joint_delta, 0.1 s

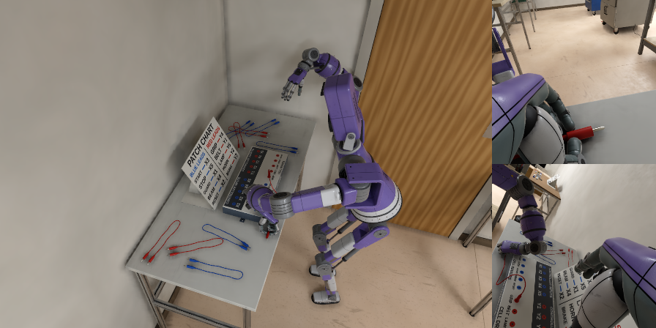R joints 103 110 -41 105 144 -86 -40, 292 -380 419, 16 21 -96, 58 77 27, 96, tips 15 -12 123, 21 106 124, 4 106 125, -13 107 122. L joints 109 17 -123 81 105 -98 -120, 409 182 -2, 10 47 -88, 98 -19 0, 3, tips 17 -34 106, 18 -60 108, 7 -44 74, -10 -40 66. Torso joints 445. Base. Camera 466 1183 1466, 3 -71 -70, -100 -4 -1

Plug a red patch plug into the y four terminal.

Rt500500500i500500500m500500500r500500500 L500500500500500500500497t500498500i500505500m500500500r500500500 B500500500
